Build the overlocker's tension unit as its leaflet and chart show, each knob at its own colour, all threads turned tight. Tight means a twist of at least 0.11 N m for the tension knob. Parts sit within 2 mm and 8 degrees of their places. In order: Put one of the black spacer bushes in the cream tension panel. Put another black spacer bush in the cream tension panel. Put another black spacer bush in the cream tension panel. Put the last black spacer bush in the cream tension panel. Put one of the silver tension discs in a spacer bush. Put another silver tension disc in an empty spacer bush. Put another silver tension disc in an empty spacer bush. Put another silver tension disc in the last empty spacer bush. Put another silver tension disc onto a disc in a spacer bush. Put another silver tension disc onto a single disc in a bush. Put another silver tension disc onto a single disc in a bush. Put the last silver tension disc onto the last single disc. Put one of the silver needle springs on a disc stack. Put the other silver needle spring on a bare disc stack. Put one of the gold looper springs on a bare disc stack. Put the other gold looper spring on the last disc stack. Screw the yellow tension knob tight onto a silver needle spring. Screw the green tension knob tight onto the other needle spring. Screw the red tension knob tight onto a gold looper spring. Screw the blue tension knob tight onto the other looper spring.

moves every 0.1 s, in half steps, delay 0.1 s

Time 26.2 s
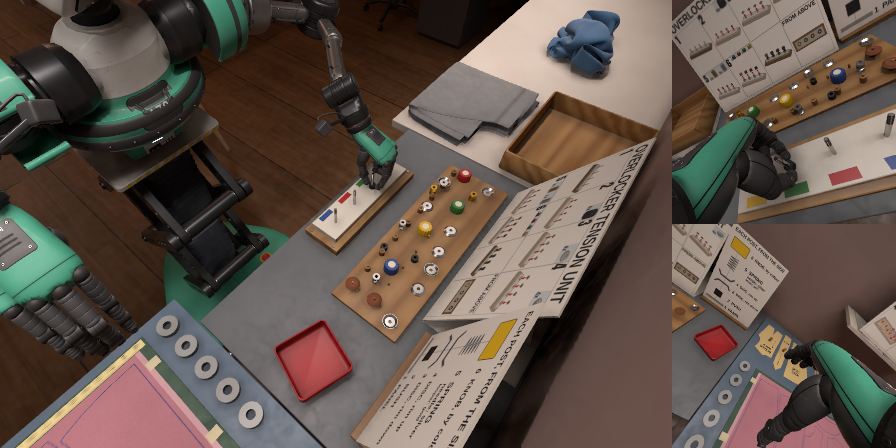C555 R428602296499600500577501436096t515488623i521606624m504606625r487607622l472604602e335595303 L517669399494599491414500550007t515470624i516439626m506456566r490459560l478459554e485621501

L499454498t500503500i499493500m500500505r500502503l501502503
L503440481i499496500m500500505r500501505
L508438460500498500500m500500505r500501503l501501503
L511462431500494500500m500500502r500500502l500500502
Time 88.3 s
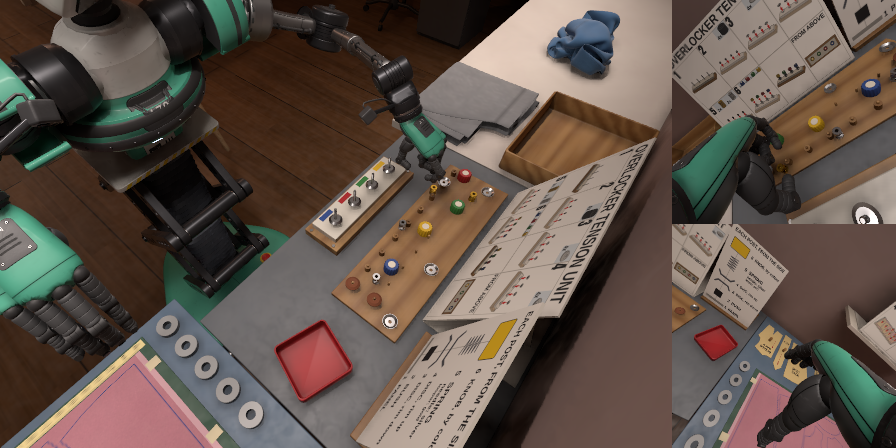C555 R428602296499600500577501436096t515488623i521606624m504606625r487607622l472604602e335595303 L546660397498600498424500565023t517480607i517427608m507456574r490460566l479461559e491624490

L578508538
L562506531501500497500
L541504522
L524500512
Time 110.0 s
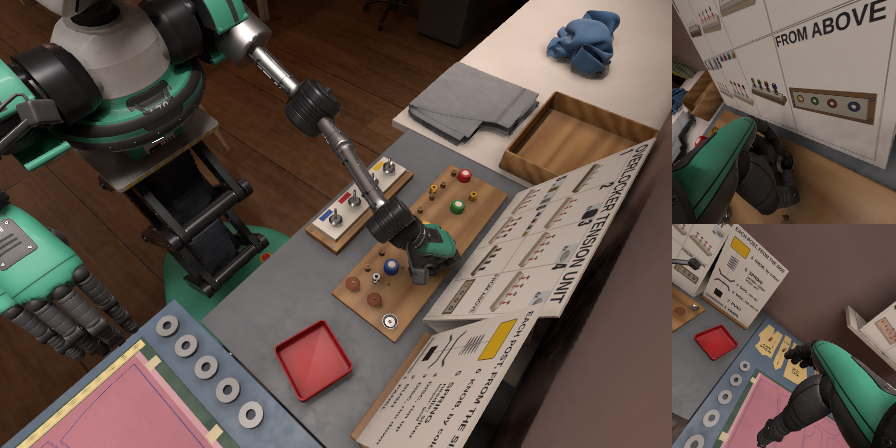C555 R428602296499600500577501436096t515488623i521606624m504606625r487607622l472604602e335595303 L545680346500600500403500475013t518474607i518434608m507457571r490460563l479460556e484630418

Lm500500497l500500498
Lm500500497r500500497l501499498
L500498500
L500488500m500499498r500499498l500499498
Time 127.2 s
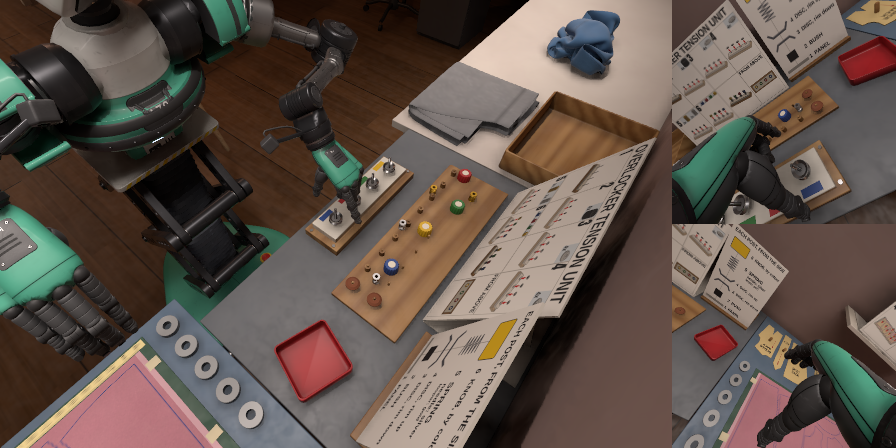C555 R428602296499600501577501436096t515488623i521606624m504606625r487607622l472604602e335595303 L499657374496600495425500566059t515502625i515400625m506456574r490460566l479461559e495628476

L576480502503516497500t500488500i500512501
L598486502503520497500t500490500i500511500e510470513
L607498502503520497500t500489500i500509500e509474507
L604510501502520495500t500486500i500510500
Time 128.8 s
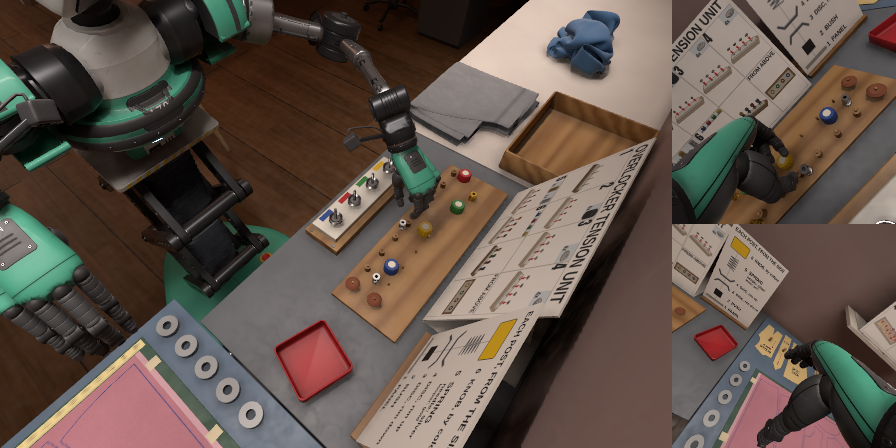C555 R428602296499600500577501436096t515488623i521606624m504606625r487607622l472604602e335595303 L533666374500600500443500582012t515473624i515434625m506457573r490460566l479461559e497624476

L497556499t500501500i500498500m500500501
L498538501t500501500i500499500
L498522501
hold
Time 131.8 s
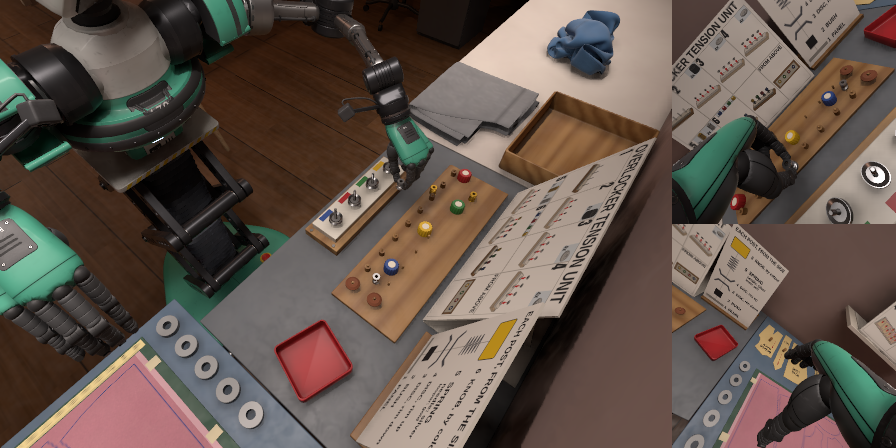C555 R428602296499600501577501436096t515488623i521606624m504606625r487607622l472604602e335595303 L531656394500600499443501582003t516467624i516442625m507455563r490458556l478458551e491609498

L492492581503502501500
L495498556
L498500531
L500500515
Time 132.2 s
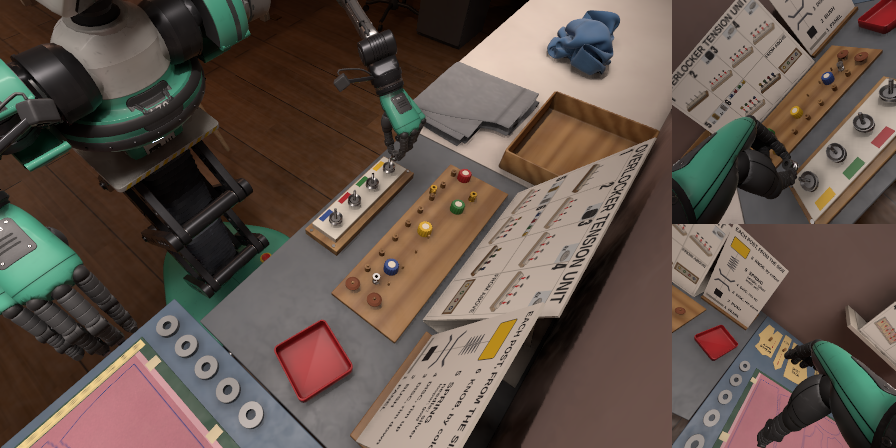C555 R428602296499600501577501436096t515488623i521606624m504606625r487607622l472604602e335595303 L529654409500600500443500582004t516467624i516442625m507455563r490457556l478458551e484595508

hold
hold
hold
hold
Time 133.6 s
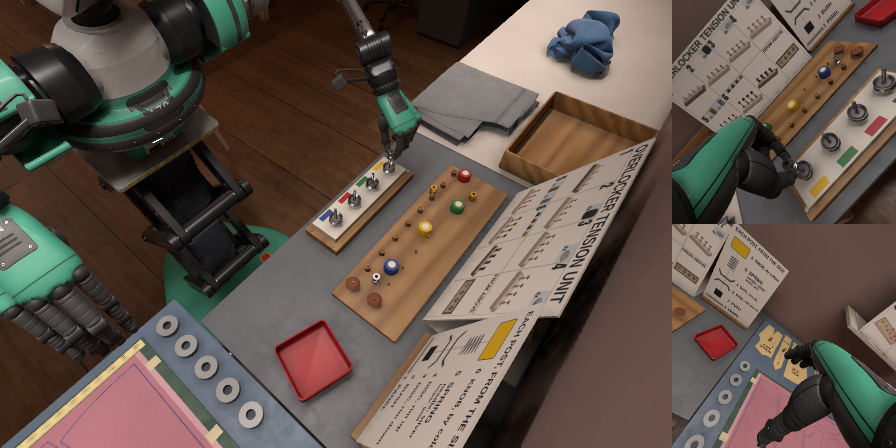C555 R428602296499600500577501436096t515488623i521606624m504606625r487607622l472604602e335595303 L528657411500600500443499582004t516467624i516442625m507455563r490457556l478458551e484594509

L500510500
L500510500
L500510500
L500512500
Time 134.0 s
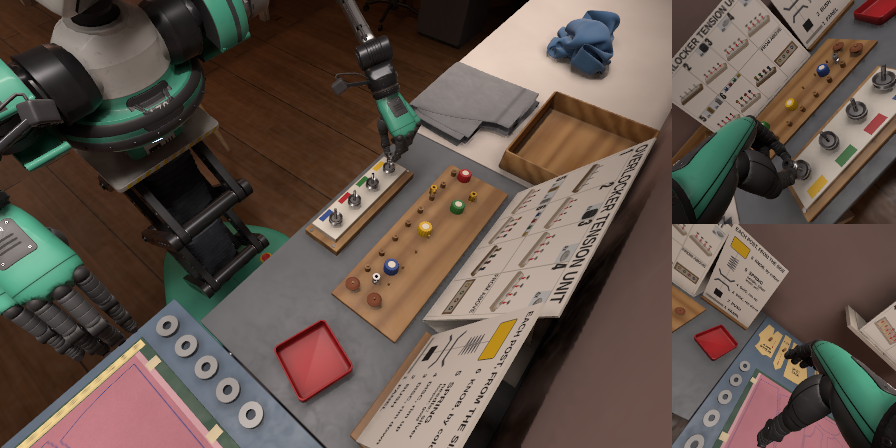C555 R428602296499600500577501436096t515488623i521606624m504606625r487607622l472604602e335595303 L528659411500600500444500583004t516467624i516442625m507455563r490457556l478458551e484595508

L500512500
L500512500
L500512500
L500512500
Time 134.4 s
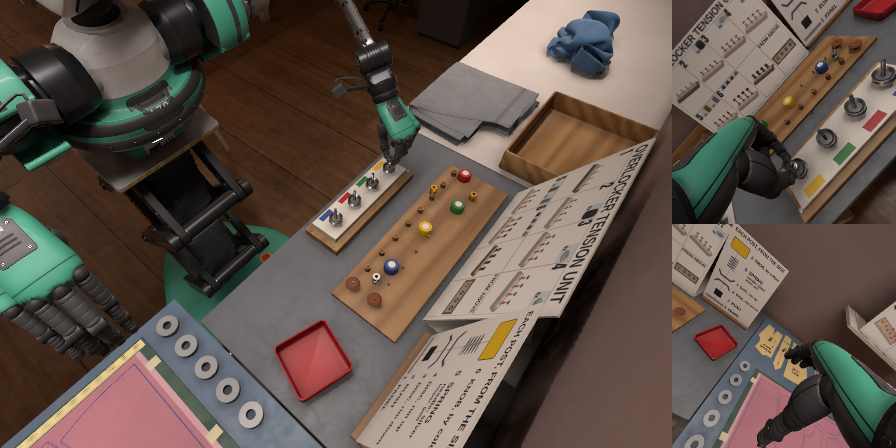C555 R428602296499600500577501436096t515488623i521606624m504606625r487607622l472604602e335595303 L528662411500600501444499583004t516467624i516442625m507455563r490457556l478458551e484595508

L500510500
L500508500
L500506500
hold
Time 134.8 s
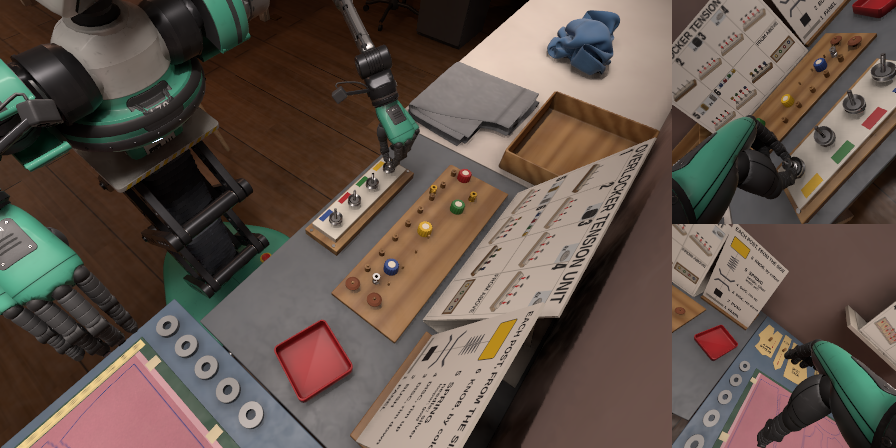C555 R428602296499600500577501436096t515488623i521606624m504606625r487607622l472604602e335595303 L528664411500600500443500582004t516467624i516442625m507455563r490457556l478458551e484596508

hold
Lt500492498i502508498
L500502500t500496499i501504499
Lt500501500i499500500
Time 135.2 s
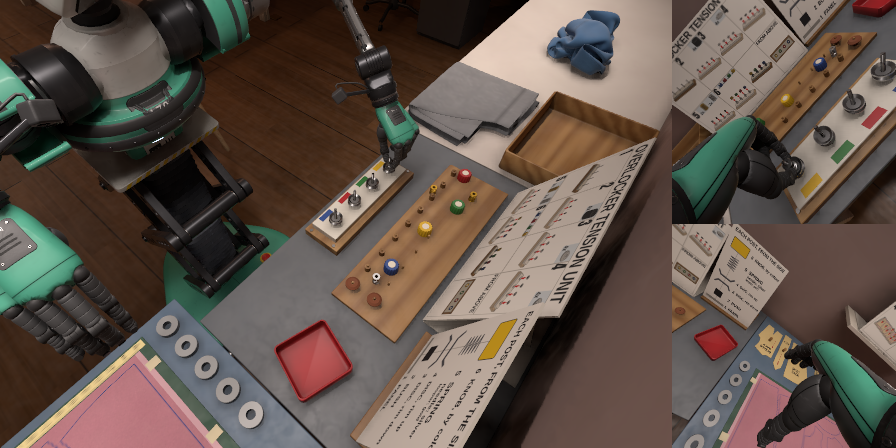C555 R428602296499600500577501436096t515488623i521606624m504606625r487607622l472604602e335595303 L528664411500600500443500582004t515468624i516442626m507455563r490457556l478458551e484596508

L500500500i499499500
L500496500t500502500i499498500
L500490500t500503500i499496500m500500501r500500501
L499474498t500506500i499492500m500500502r500502504l500502503
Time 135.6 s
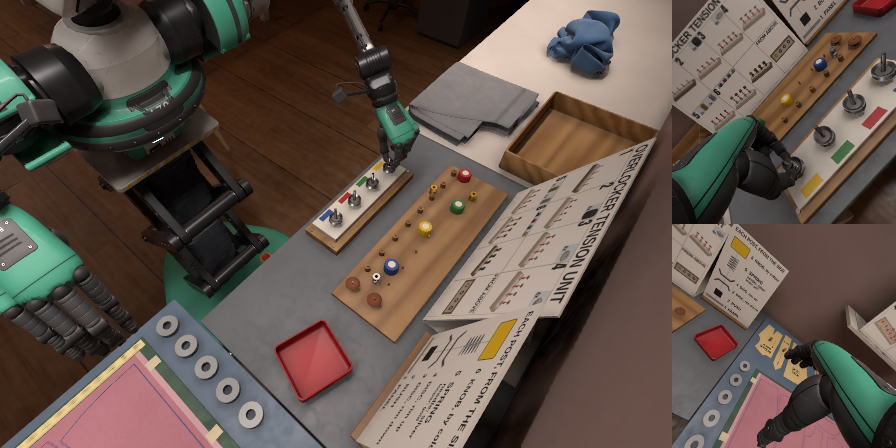C555 R428602296499600500577501436096t515488623i521606624m504606625r487607622l472604602e335595303 L528664411500600500443499582007t515470624i516440625m507455563r490457556l478458551e484596508

L499458492500502500500m500502507r500501505l500501504
L494452464500508500500t500502500m500502508r500501505l500501504
L490458433500516500500i500498500m499500505r500501505l500501505
L488474412500520500500m499499504r500500502l500500502e541574442
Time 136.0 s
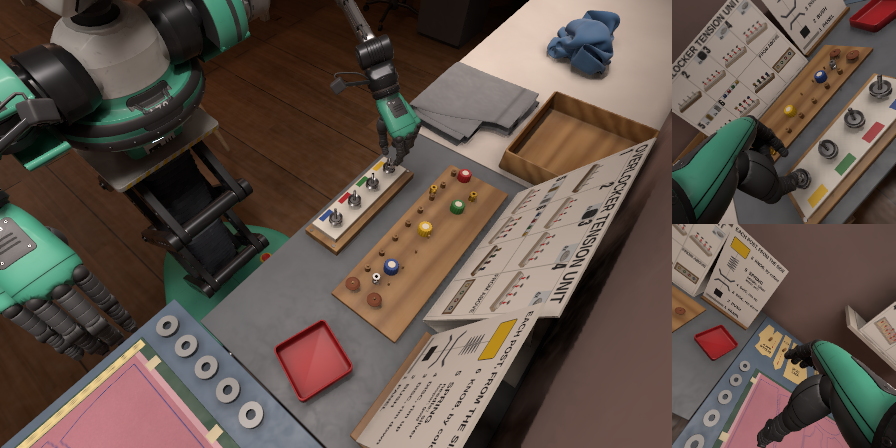C555 R428602296499600500577501436096t515488623i521606624m504606625r487607622l472604602e335595303 L527655403500600500449500586014t515474624i515433626m507457571r490459562l478460556e487602504

L487488404500520500500m500500502r500500502l500500502e543576424
L486498400499520498500m500500502r500500502e539570415
L484504401500520500500m500500502r500501503l501501502
L484506401500520500500r500501501
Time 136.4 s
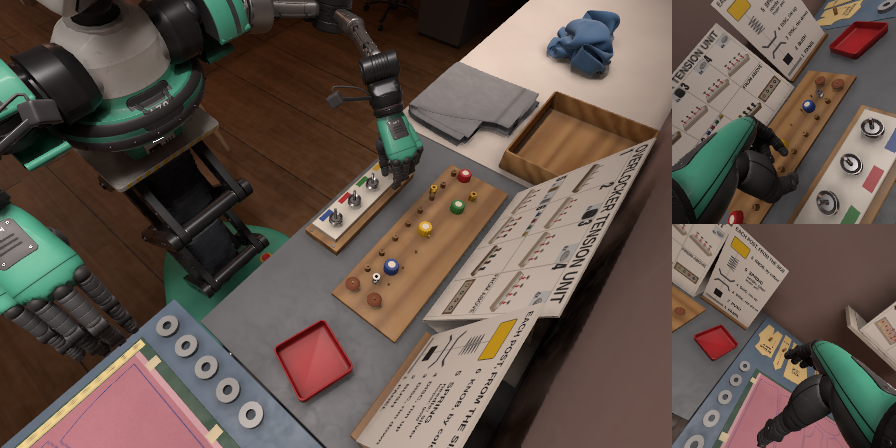C555 R428602296499600500577501436096t515488623i521606624m504606625r487607622l472604602e335595303 L524654382500600501462499593014t515473624i515432626m506457573r490459565l478460559e496617486

L484510401497520499500r500501501
L484514401497520499500
L484514403499520498500
L486514402499520498500
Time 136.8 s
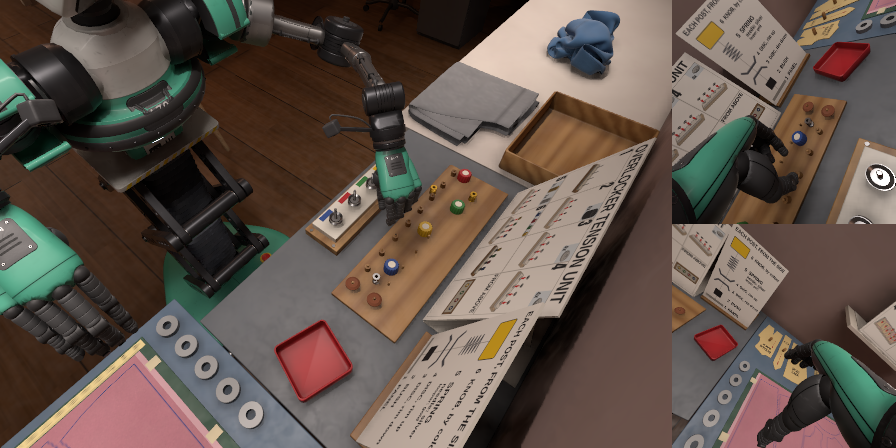C555 R428602296499600500577501436096t515488623i521606624m504606625r487607622l472604602e335595303 L520656361500600501477499597014t515473624i515432626m506457574r490460566l479461559e499624465

L485516405497520499500
L489514418497516499500
L491512435499512498500
L494508457500508500500
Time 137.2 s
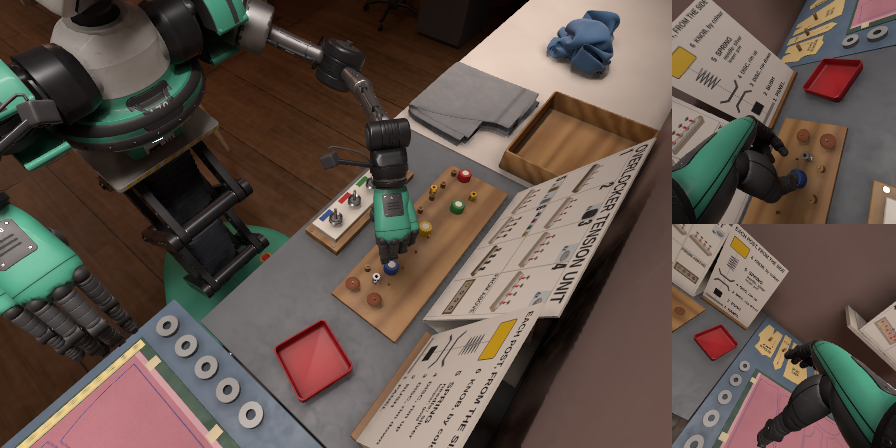C555 R428602296499600500577501436096t515488623i521606624m504606625r487607622l472604602e335595303 L518659343500600501490499599014t515473624i515432626m506457574r490460566l479461559e498626447

L497504477498506501500
L501500491
hold
hold
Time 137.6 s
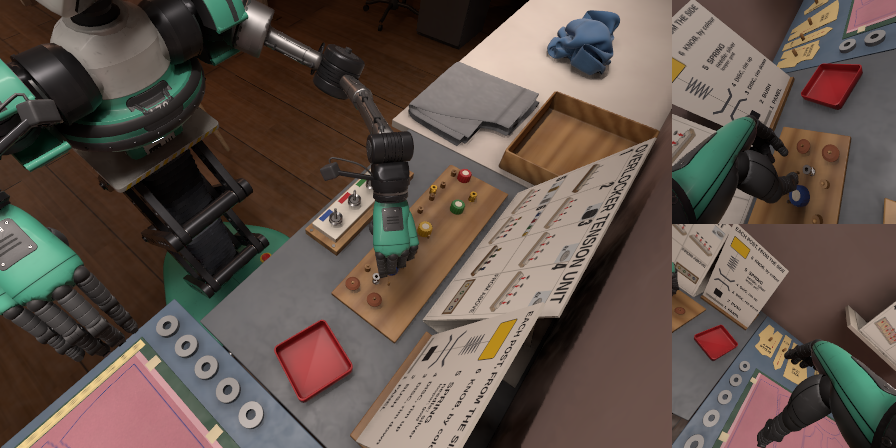C555 R428602296499600500577501436096t515488623i521606624m504606625r487607622l472604602e335595303 L517660340500600500492500600014t515473624i515432626m506457574r490460566l479461559e498626444

hold
L496524500
L494550500
L494562500
L498558501
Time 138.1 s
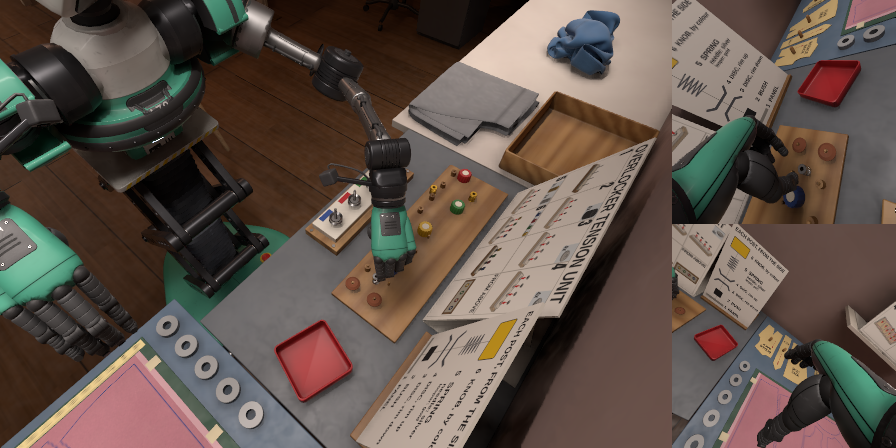C555 R428602296499600501577501436096t515488623i521606624m504606625r487607622l472604602e335595303 L516667340500600500492500600014t515473624i515432626m506457574r490460566l479461559e496629445

L498540501e497508503
L498522501
hold
L500502500
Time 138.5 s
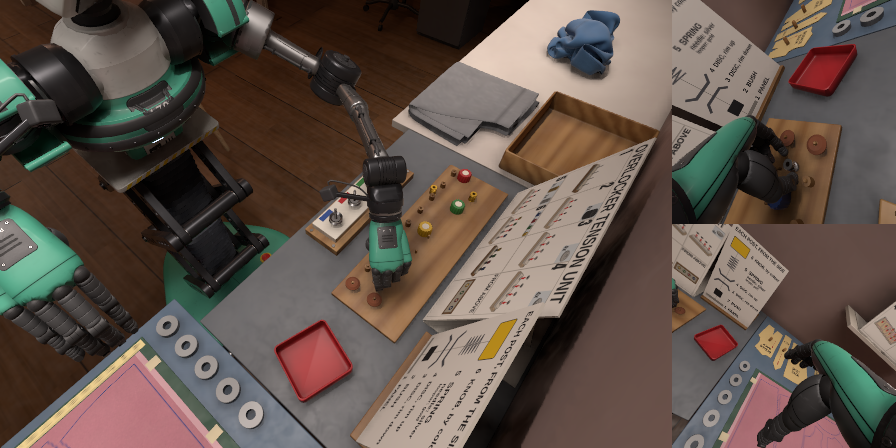C555 R428602296499600501577501436096t515488623i521606624m504606625r487607622l472604602e335595303 L516675340500600500492500600014t515473624i515432626m506457574r490460566l479461559e496631445

hold
Lt499496501i500506500
hold
Lt500496500i501506500
Lt501494500i501506500
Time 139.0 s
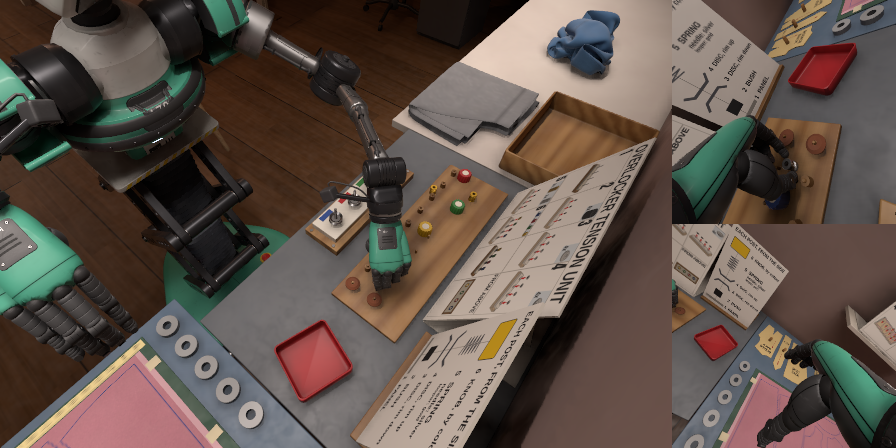C555 R428602296499600500577501436096t515488623i521606624m504606625r487607622l472604602e335595303 L516675340500600500492500600008t515470625i515437626m506457574r490460566l479461559e496631445

Lt500494500i500506500
Lt500497500i500504500
Lt500496498i501505498r500500499
Lt501492496i502509496m500500497r500500497l500500498
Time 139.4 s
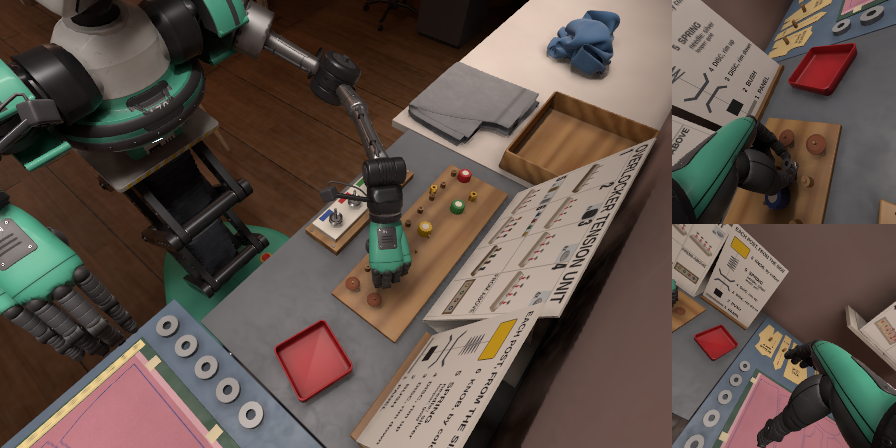C555 R428602296499600500577501436096t515488623i521606624m504606625r487607622l472604602e335595303 L516675340500600500492500600004t515468625i516441626m506457574r490460566l479461559e496631445

Lt501489496i502510496
Lm500500497r500500497l501500497
Lm500500497r500500497
L500488500m500500497r500500497l501499498
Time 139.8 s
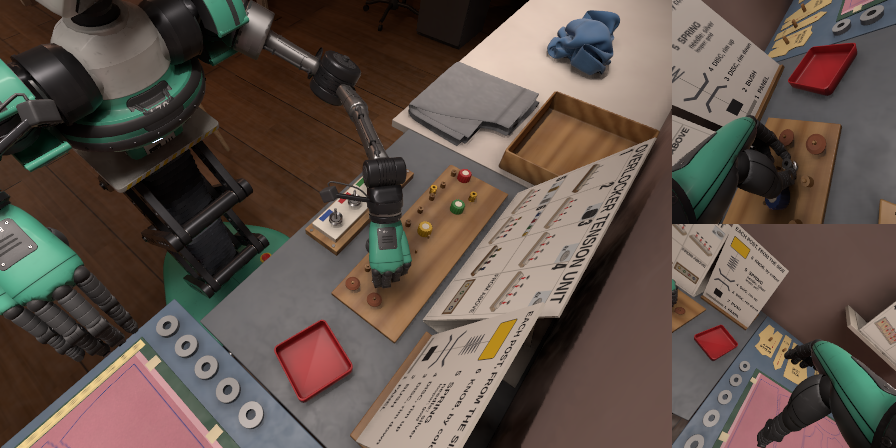C555 R428602296499600501577501436096t515488623i521606624m504606625r487607622l472604602e335595303 L516675340500600500492500600003t515467624i516442625m506456571r490460563l479461557e496631445

L499470503500498500500m500500497r500500497l500500498
L500452515500494500500
L501442540500490500500m500500497r500499497l500500498
L503442566500488500500
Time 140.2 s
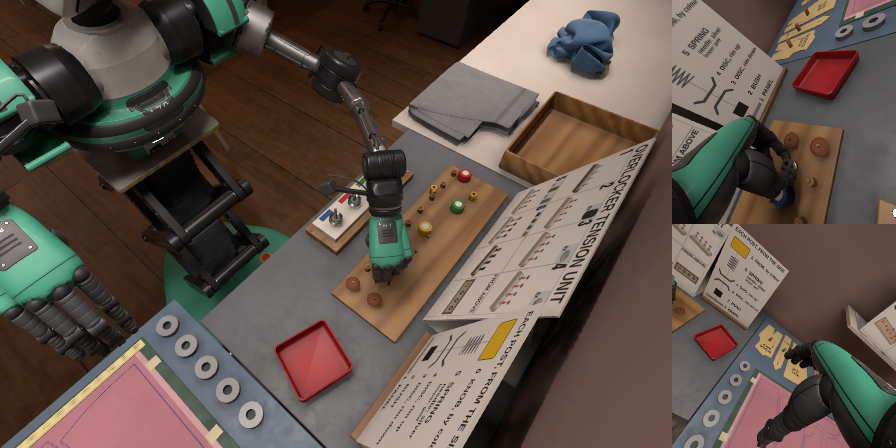C555 R428602296499600501577501436096t515488623i521606624m504606625r487607622l472604602e335595303 L516667342500600500489500599003t515467624i516442625m506456568r490460560l479461554e498628449

L503452583500486500500m500500497l500499498
L503462594500484500500m500500497r499499498l500499498
L504472600503484501500
L503478602503484501500
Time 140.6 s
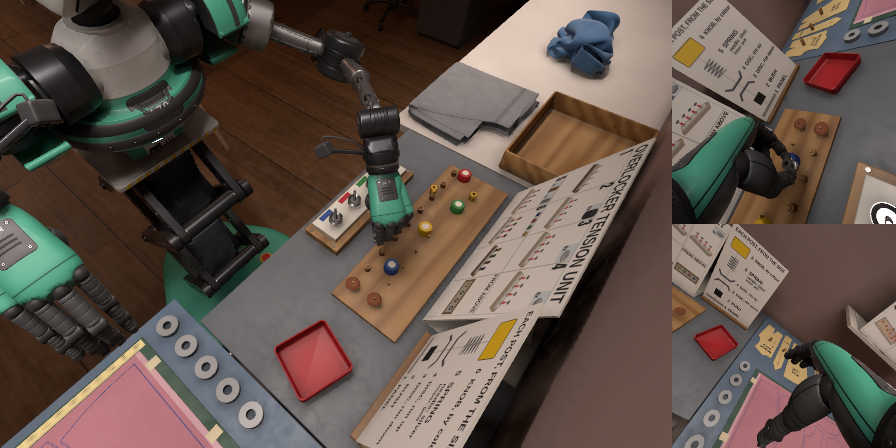C555 R428602296499600501577501436096t515488623i521606624m504606625r487607622l472604602e335595303 L517658360501600499478501598003t515467624i516442625m506456564r490459557l478459552e498625468

L503484602501484502500m500499499r500498499l500499499
L503490602501484502500
L503494604501484502500
L503496594503484501500
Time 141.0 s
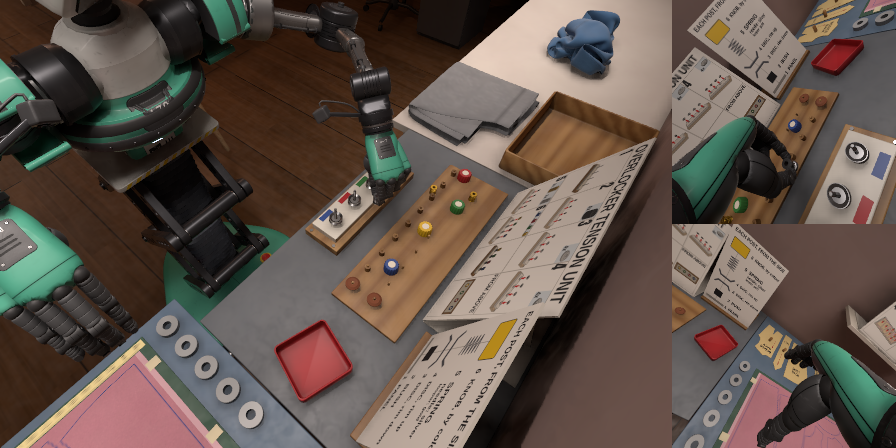C555 R428602296499600501577501436096t515488623i521606624m504606625r487607622l472604602e335595303 L518655382501600499466501594003t515467624i516442625m506455563r490457556l478458551e494616491

L502498575503488501500
L501500551501492502500
L501500530
L502500514500498500500
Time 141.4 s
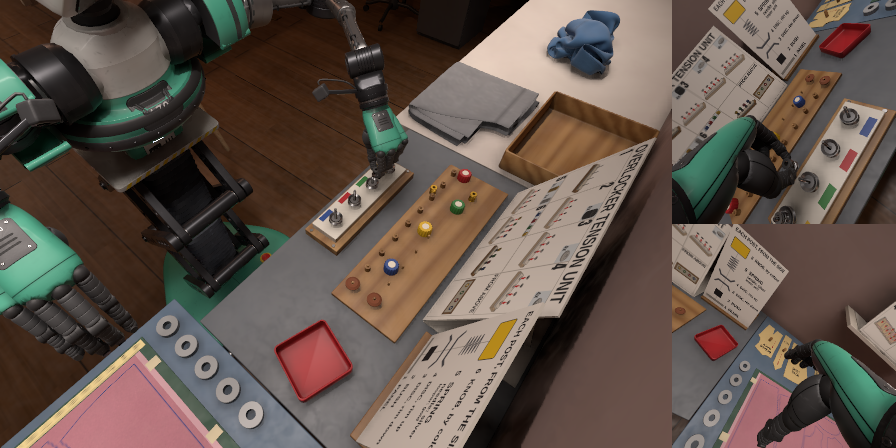C555 R428602296499600501577501436096t515488623i521606624m504606625r487607622l472604602e335595303 L518654396500600499459501591003t515467624i516442625m506455562r490457556l478458551e489606502

hold
hold
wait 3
L499502503
L495504504
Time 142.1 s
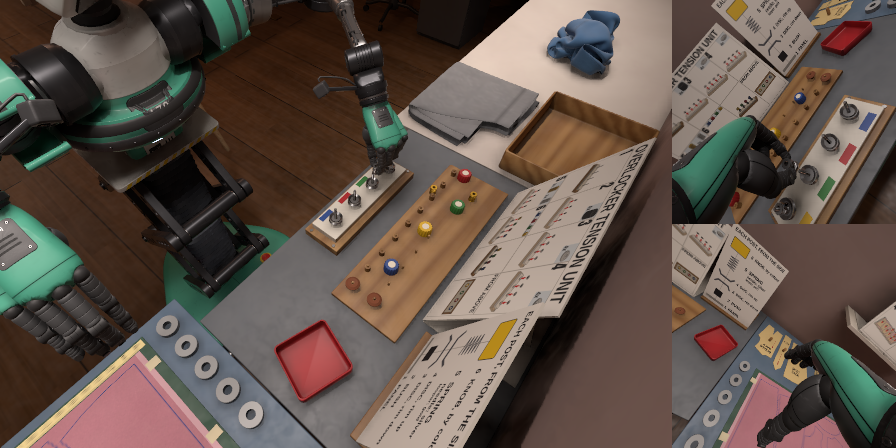C555 R428602296499600500577501436096t515488623i521606624m504606625r487607622l472604602e335595303 L518654397500600500458500591003t515467624i516442625m506455562r490457556l478458551e489605502

L494506507
L494506507
L497506503
L500506500
